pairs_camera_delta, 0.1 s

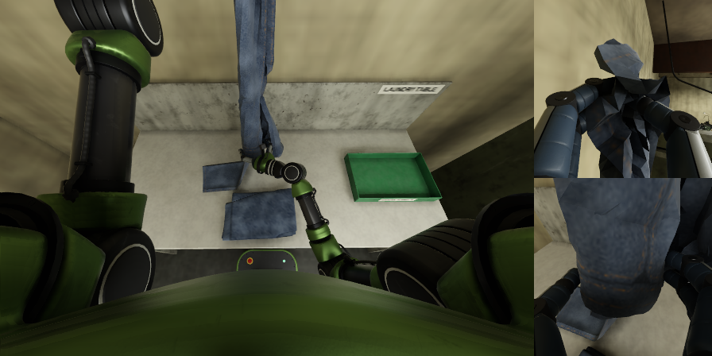R -58 -131 760, -41 -63 66, 90 -38 20, 89, tips 0 -54 146, 12 53 147, -12 53 147. L -39 -605 -3, 77 -55 -32, 41 82 -41, 0, tips 0 8 142, 12 -10 145, -12 -8 143. Base. Head 0 63. Camera 984, 0 -45 -89

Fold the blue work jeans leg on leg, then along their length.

R: position x=-1 y=-3 z=+2 grip=-5 thumb thumb_x=+0 thumb_y=+5 thumb_z=+0 index index_x=+0 index_y=-5 index_z=+0 middle middle_x=+0 middle_y=-4 middle_z=+0 | L: position x=+1 y=+0 z=-1 rotation rx=+0.1 ry=+0.2 rz=-0.1 thumb thumb_x=+0 thumb_y=-16 thumb_z=-9 index index_x=+0 index_y=+14 index_z=-7 middle middle_x=+0 middle_y=+12 middle_z=-5 | base forward=+0 left=+0 turn_left=+0.0
